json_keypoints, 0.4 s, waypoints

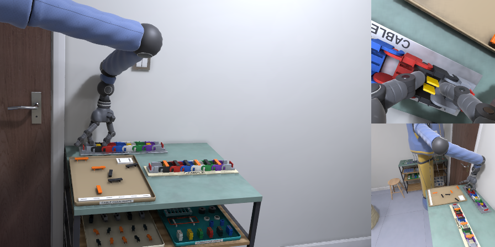R 726 -148 43, -9 1 -100, -96 28 8, 75, tips 0 -24 176, 15 126 155, -15 21 178. Base. Camera -618 -1371 717, 83 48 -29, 52 -85 10
{"arm": {"points": [736.6, -149.4, 162.4, 771.6, -161.8, 38.9, 681.1, -135.1, 46.9], "thumb": [0.0, -23.6, 176.3], "index": [15.2, 126.4, 155.2], "middle": [-15.2, 20.7, 178.1]}, "base": [0.0, 0.0, 0.000]}

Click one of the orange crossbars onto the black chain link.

{"arm": {"points": [736.2, -149.2, 166.5, 770.5, -161.3, 43.0, 681.4, -135.1, 50.8], "thumb": [0.0, -22.0, 176.6], "index": [15.2, 126.1, 155.5], "middle": [-15.2, 21.1, 177.9]}}
